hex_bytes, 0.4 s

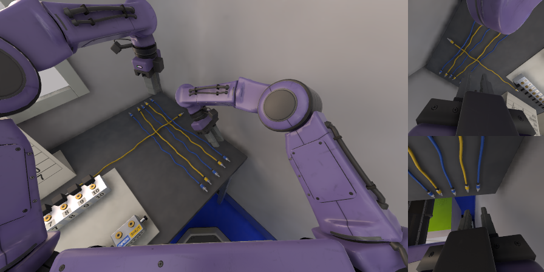R 55 505 350, 52 76 -38, 58 1 81, 24. L -184 342 476, -7 100 2, -26 0 -96, 24. Base. Camera 1486, 0 80 60, 100 0 0

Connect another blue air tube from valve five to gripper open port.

9C88539CA7EB77C7E7BD57A370899A861619A0DBD5800800800
